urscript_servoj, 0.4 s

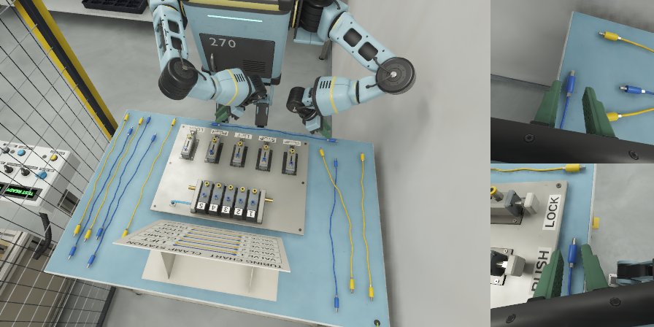R joints 98 -16 -125 108 88 -104 24, 225 -61 40, 19 -68 -71, -96 -27 0, 24. L joints 104 50 -139 138 53 -105 11, 237 385 52, 1 70 -71, 100 -1 1, 28. Torso joints 472. Base. Camera 945 153 911, -51 -7 -86, -15 99 1
servoj([1.7092, -0.2746, -2.1845, 1.8895, 1.5297, -1.8205, 0.4216]) # right
rq_move(199) # right
servoj([1.8226, 0.8683, -2.4313, 2.4141, 0.9317, -1.8239, 0.1846]) # left
rq_move(189) # left
set_torso([0.472])
set_base([0.000, 0.000, 0.0000])

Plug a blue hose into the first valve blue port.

servoj([1.6685, -0.2535, -2.2520, 1.8560, 1.4652, -1.7766, 0.3964]) # right
